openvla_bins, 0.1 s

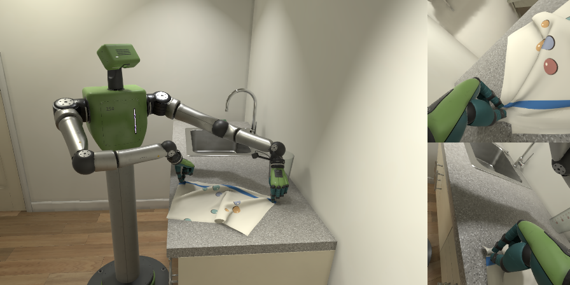R -149 178 1422, -3 93 36, 63 -26 74, 0, tips 16 38 125, 19 51 126, 6 45 63, -10 43 56, -22 42 51. L 264 250 1303, -4 93 36, 3 -36 93, 0, tips 16 -41 125, 17 -55 126, 6 -44 69, -9 -40 61, -20 -39 55. Camera 701, 4 -93 -36

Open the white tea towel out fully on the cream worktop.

128 128 128 128 128 128 0 128 128 128 128 128 128 128 128 128 128 128 128 128 128 128 128 124 126 128 128 128 1 128 128 128 128 128 128 128 128 127 128 128 128 128 128 127
